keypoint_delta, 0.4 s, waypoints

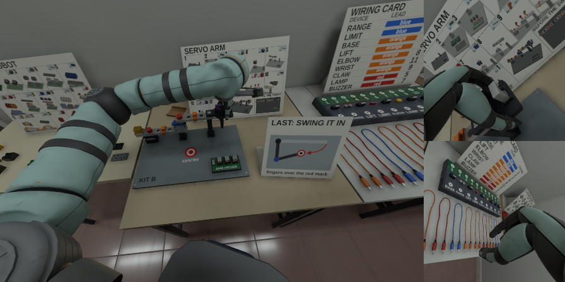R 459 176 158, 26 96 -13, 58 -5 82, 12, tips 13 22 105, 13 57 106, 6 36 62. L 23 331 397, -1 100 1, 12 1 -99, 57, tips 13 -4 105, 18 -74 105, 4 -74 105. Base. Head 17 39. Camera 1262, -6 79 62, 100 7 0

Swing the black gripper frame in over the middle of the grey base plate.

R500500500t500500500i500500500m500500500 L500500492498499518502500483t502471496i500521498m500513499 B500500500 E500500
